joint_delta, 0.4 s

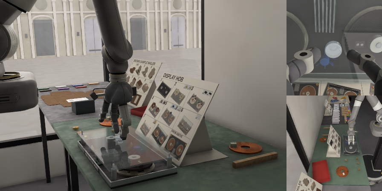R joints 10 32 21 134 -31 21 -67, 430 73 955, -1 5 -100, -7 100 5, 44, tips 0 -35 175, 30 122 159, 0 32 178, -30 124 157. Torso joints 896. Base. Camera 143 -1006 1292, 33 93 -19, 94 -34 -4

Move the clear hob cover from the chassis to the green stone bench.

R471528469496489466529501t500500500i500504497m500501500r500500500 B500500500
